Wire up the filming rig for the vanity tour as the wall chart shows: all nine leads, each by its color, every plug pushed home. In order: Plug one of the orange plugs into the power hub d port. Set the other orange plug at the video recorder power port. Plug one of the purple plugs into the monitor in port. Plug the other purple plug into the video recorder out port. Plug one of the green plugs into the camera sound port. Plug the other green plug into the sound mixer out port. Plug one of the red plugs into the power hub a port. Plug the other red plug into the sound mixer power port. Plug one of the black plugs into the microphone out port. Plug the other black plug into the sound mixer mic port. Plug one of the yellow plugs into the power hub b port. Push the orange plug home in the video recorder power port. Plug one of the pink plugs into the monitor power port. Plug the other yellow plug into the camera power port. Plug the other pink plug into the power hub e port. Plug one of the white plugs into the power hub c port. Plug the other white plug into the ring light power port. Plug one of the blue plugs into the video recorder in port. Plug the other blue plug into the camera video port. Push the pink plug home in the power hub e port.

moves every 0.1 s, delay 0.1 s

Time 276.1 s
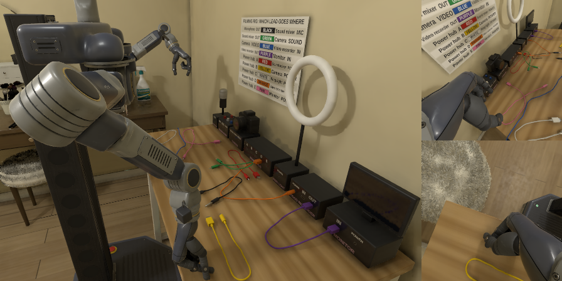C525 R498636362569570484428564474000t530555618i519540621m506545563r490543556l478542551e446528343 L462562587491594467403498523032t515486624i515421625m506457575r490460566l479461559e382554587

hold
hold
hold
hold
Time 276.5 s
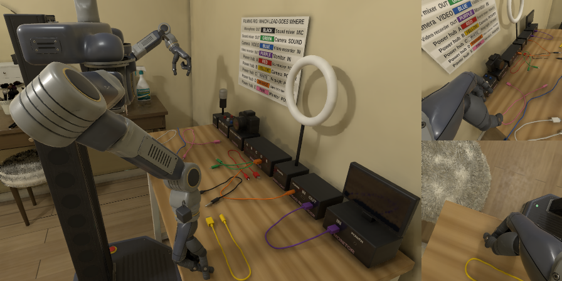C525 R498636362569570484428565474000t530555618i519540621m506545563r490543556l478542551e446528343 L462562587491594467403499523032t515486624i515421625m506457575r490460566l479461559e382554587

hold
hold
hold
hold
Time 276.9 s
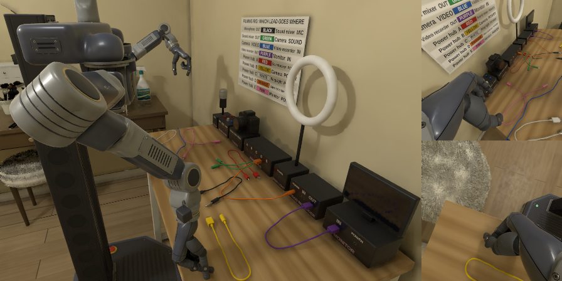C525 R498636362569570484428565474000t530555618i519540621m506545563r490543556l478542551e446528343 L462562587491594467403498523032t515486624i515421625m506457575r490460566l479461559e382554587

hold
hold
hold
hold
